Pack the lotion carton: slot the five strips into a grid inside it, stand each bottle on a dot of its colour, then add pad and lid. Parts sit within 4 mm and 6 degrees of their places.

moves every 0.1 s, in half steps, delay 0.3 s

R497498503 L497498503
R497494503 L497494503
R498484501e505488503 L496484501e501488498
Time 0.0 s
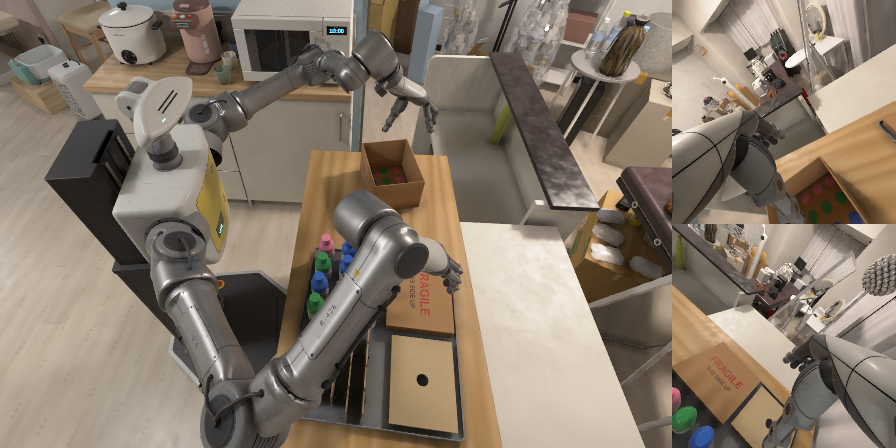C552 R535646336500600500599500510104t509490633i525612635m507613635r489613631e465642277 L546648455500600500401500490104t509510633i525388635m507387635r489387631e480638521

R498470501e502472501 L496470501e501474498
R497456503e505464505 L496456501e503464497
R495448504e508460506 L497450503e503458495
R497450503e507460504 L499452502e503458495
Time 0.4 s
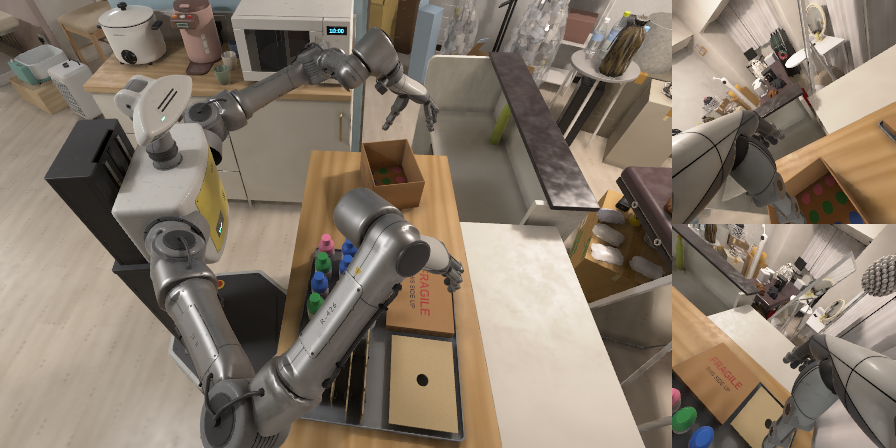C552 R535644336500600500600500510104t509490633i525612635m507613635r489613631e465641277 L546646455500600500401500490104t509510633i525388635m507387635r489387631e480637521

R499458502e505462503 L499458502e501462498
R498464501e504466501 L498464501e502466499
R496458501e505462503 L496460501e502462499
R497454503e505458503 L497454503e501458498
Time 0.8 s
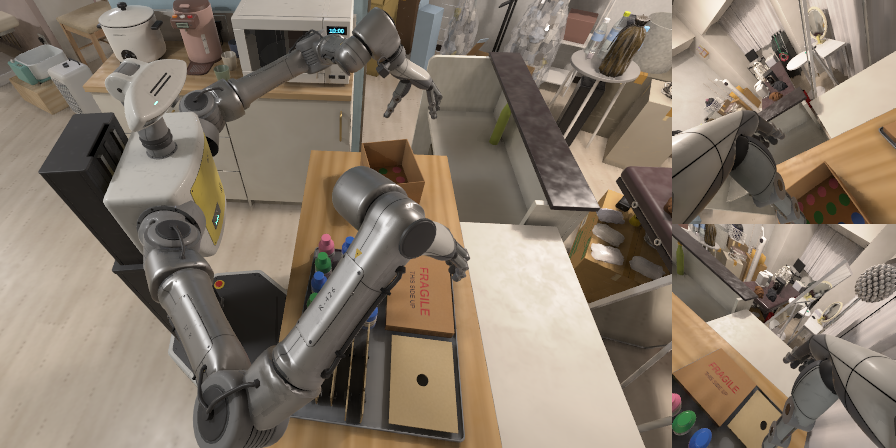C552 R535634336500600500600500510104t509490633i525612635m507613635r489613631e465632277 L546636455500600500400500490104t509510633i525388635m507387635r489387631e480628521

R497456503e505460503 L497456503e501462498
R497458503e505462503 L497458503e501464498
R499460502e505464503 L499460502e501464498
R498462501e505466503 L497462503e501466498
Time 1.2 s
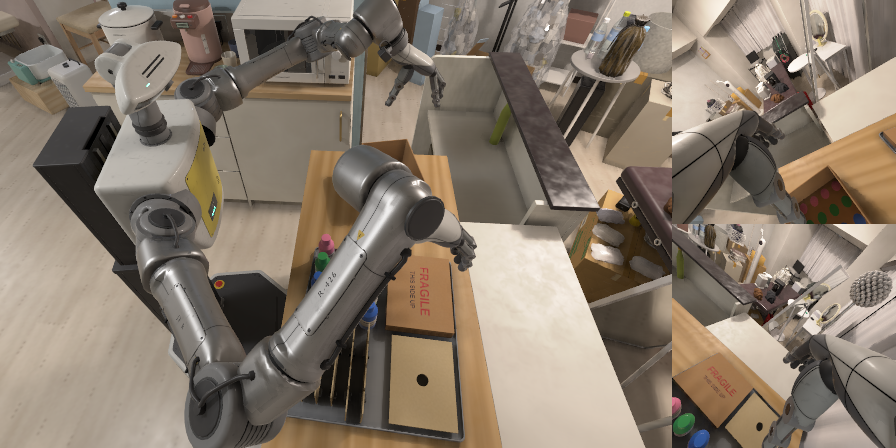C552 R535625336500600500600500510104t509490633i525612635m507613635r489613631e465623277 L546627455500600500401500490104t509510633i525388635m507387635r489387631e480619521

R496464501e505468503 L496464501e502468499
R497468503e502468499 L496470501e502470501
R497482503e502478499 L497482503e502480501
L497494503
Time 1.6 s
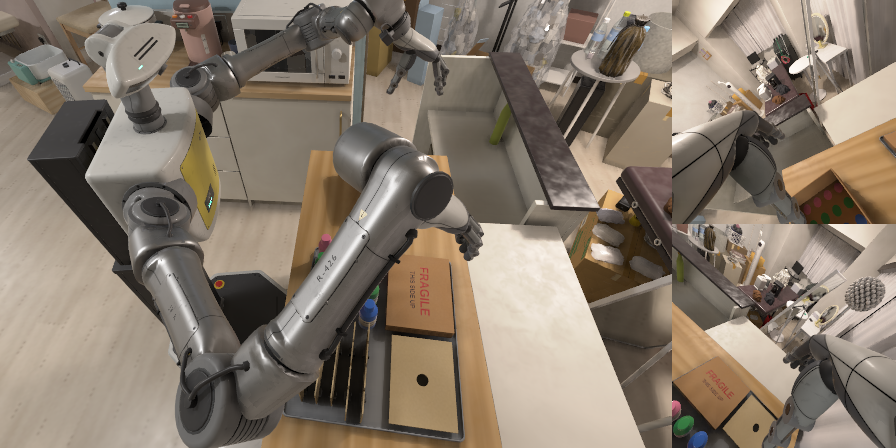C552 R535617336500600500600500510104t509490633i525612635m507613635r489613631e465615277 L546619455500600500401500490104t509510633i525388635m507387635r489387631e480610521

hold
hold
hold
hold
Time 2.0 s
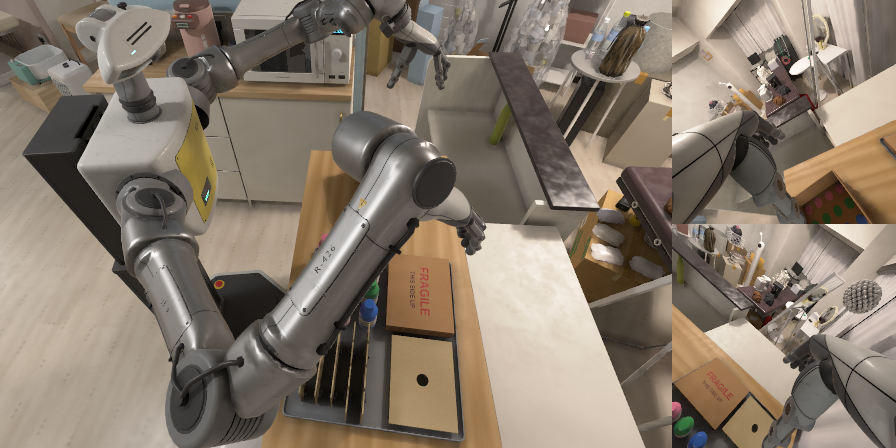C552 R535614336500600500600500510104t509490633i525612635m507613635r489613631e465610276 L546616455500600500401500490104t509510633i525388635m507387635r489387631e480606522

R494494502
R486492496498502499500e491488496
R473490485495506497500e466472485
R455488475495510497500e441458475
R440488465497512497500e421452471
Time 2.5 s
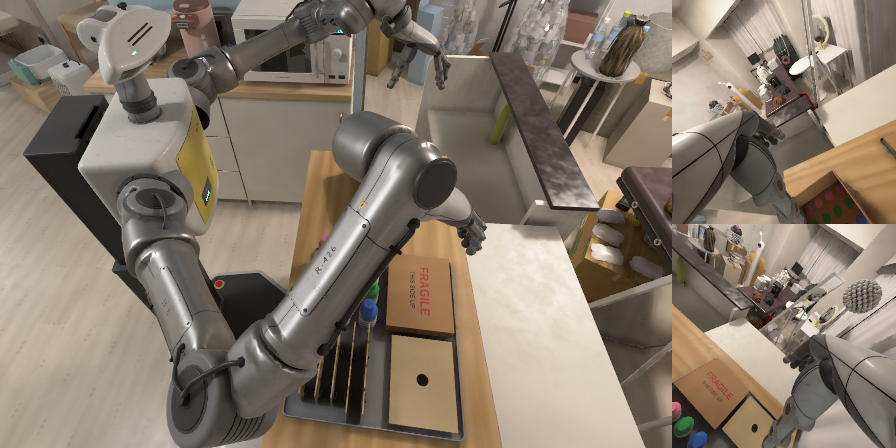C552 R535614336500600500600500510104t509490633i525612635m507613635r489613631e465610276 L546616455500600500401500490104t509510633i525388635m507387635r489387631e480606521

R430492460499516498500e406452471
R430500458502518501500e403460474
R435506462505516503500e411472480
R449508473505512503500e432484486
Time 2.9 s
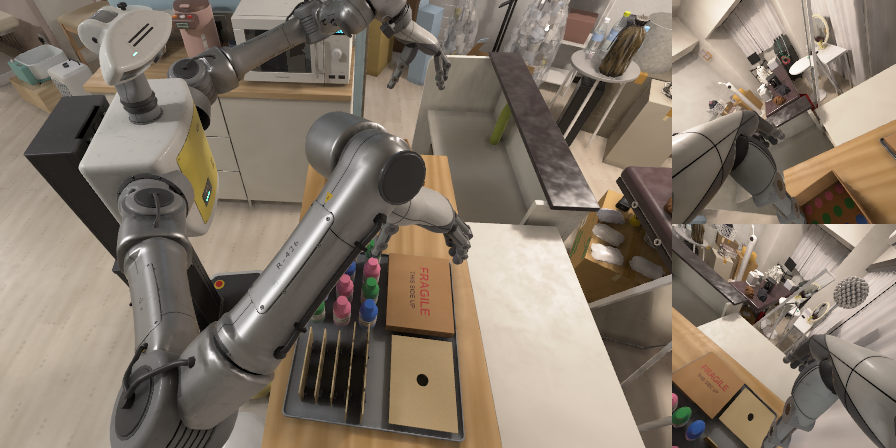C552 R527612330502600497600498503104t509490633i525612635m507613635r489613631e451601271 L546616455500600500401500490104t509510633i525388635m507387635r489387631e480606521

R468506484505508503500e461492495
R486500496502504501500
hold
hold
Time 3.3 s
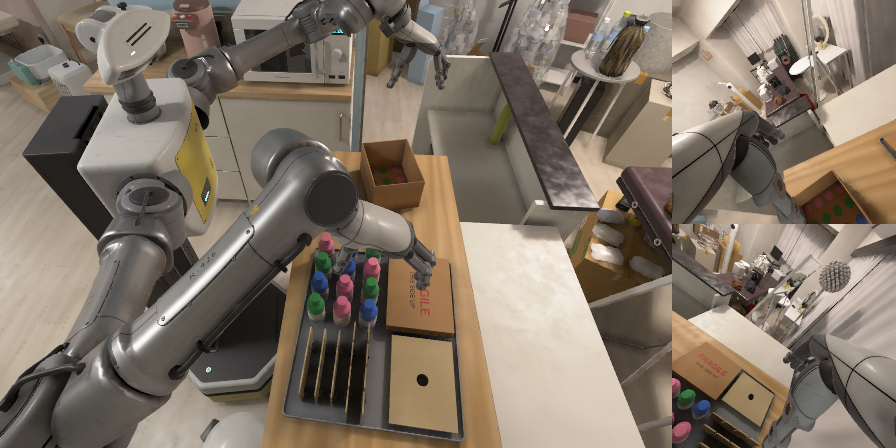C552 R513614322501600499600499491104t509490633i525612635m507613635r489613631e431594267 L546615455500600500401500490104t509510633i525388635m507387635r489387631e480606521

R496498501
hold
Li499500500m500505500r500501500
Li496500500m499530495r499519501
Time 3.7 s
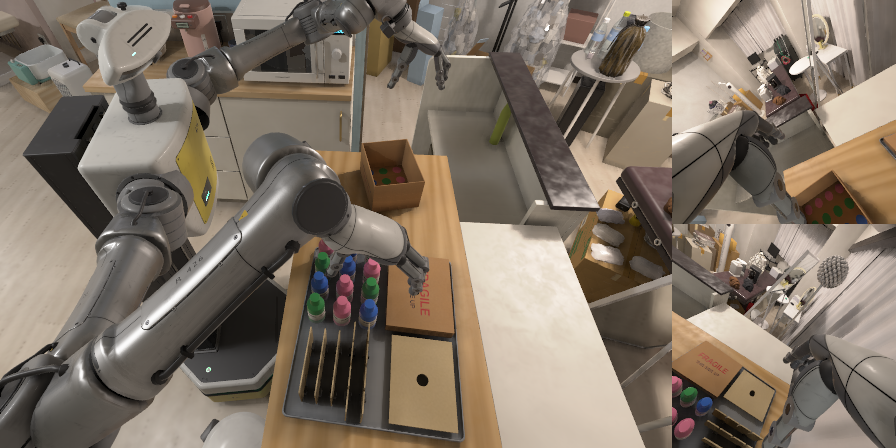C552 R512614322500600500599500490104t509490633i525612635m507613635r489613631e429594266 L546616455500600500401500490104t509510633i525388635m507387635r489387631e480606521

Li493500500m499557473r499551488
Li493500500m500556454r500567456
Lm501534452r501549446
Lm500511471r502520457
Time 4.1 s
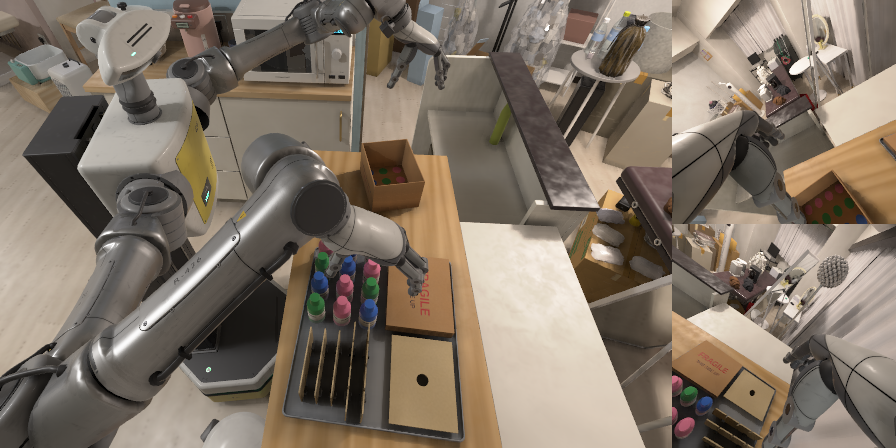C552 R512614321500600500599500490104t509490633i525612635m507613635r489613631e428594266 L546616455500600500400500490102t509510633i524387635m506396635r488391632e480606521

Lm501502489
Lm500501497r501501493
Lr500499495
Lm500500499
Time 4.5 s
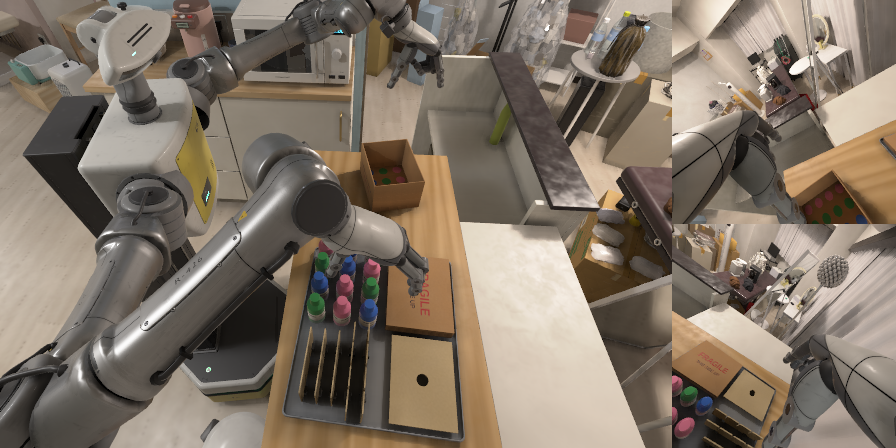C552 R512614321500600500599500490104t509490633i525612635m507613635r489613631e428594266 L546616455500600500401500490074t509510633i517388634m506452584r489458580e480606521

hold
hold
Ri499500500m500495500r500499500
Ri496500500m499469495r499481501
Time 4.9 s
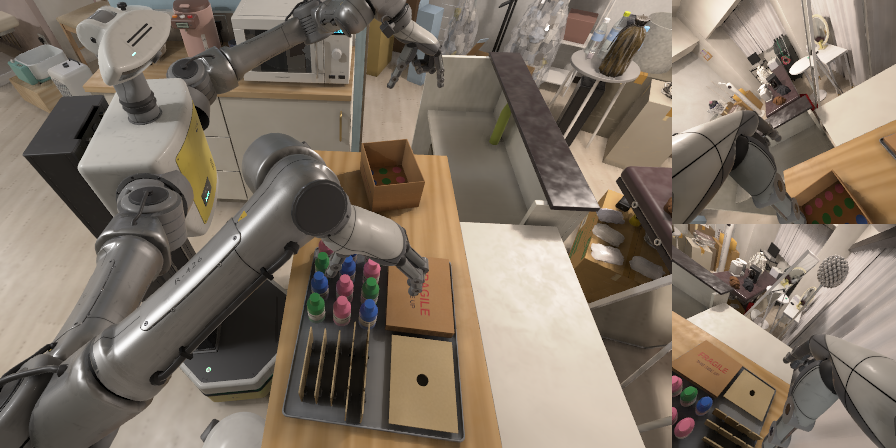C552 R512614321500600500599500490104t509490633i525612635m507613635r489613631e428594266 L546616455500600500401500490073t509510633i517388634m506453581r489457572e480606521

Ri493500500m499443473r499449488
Ri493500499m500444454r500433456
Rm501467452r501451446
Rm500489471r502480457
Rm501498489
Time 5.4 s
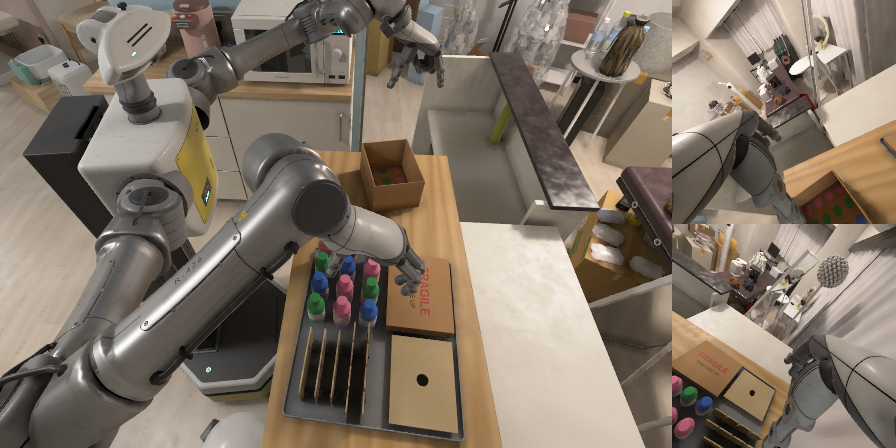C552 R512614321500600500599500490091t509490633i521612635m506581629r488591631e428594266 L546616455500600500401500490073t509510633i517388634m506453581r489457572e480606521

Rm500499497r501499493
Rr500501495
Rm500500499
hold
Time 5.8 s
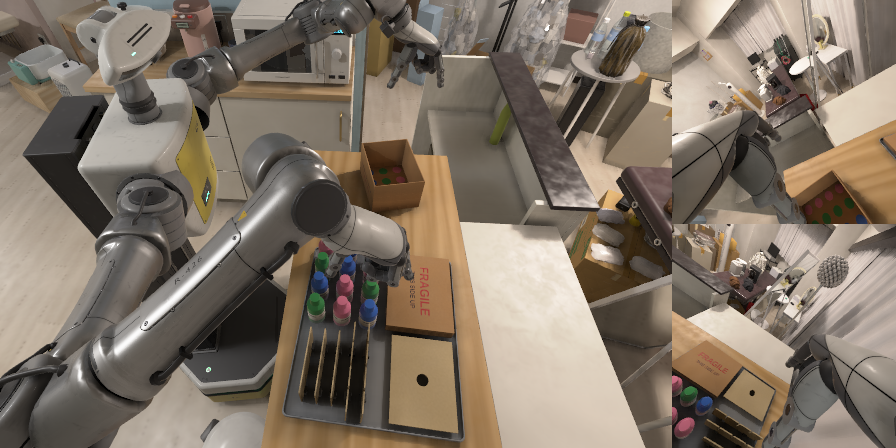C552 R512614321500600500599500490072t509490633i517608636m506547582r489542577e428594266 L546616455500600500401500490073t509510633i517388634m506453581r489457572e480606521

hold
B497500493
B490499479
B481498464
